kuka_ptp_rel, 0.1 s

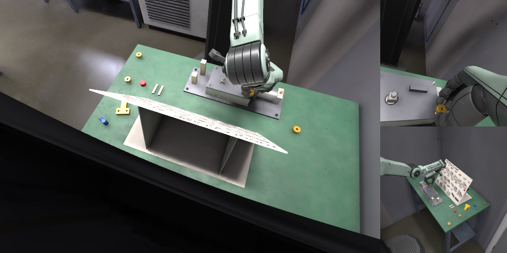R joints -14 46 34 28 -107 -132, 589 204 908, -2 1 -100, -85 53 2, 14, tips 19 40 148, 31 72 150, 7 72 150, -14 52 67. Torso joints 771. Base. Camera 978 136 1405, -37 -14 -92, -33 94 -1

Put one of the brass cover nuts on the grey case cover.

PTP_REL {A1 0.00, A2 -0.07, A3 0.15, A4 0.01, A5 -0.07, A6 0.04}
GRIP(0.0)
